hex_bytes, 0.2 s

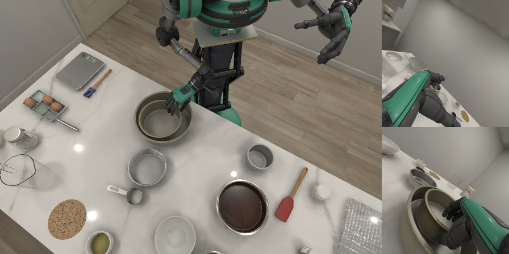R -46 862 493, -30 93 -21, -77 -36 -52, 39, tips 15 20 124, 21 74 126, 4 74 125, -13 74 122, -27 76 109. L 338 411 466, -92 22 -33, -33 5 94, 96, tips 15 12 123, 21 -106 124, 4 -106 125, -13 -107 122, -28 -104 102. Camera 940, 2 90 43, 100 -2 0

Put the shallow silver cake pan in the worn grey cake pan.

81B8D063E800800800984800800800800800800800800800800800800800800800800800800800800800000800800800800800800800800800800800800800800800
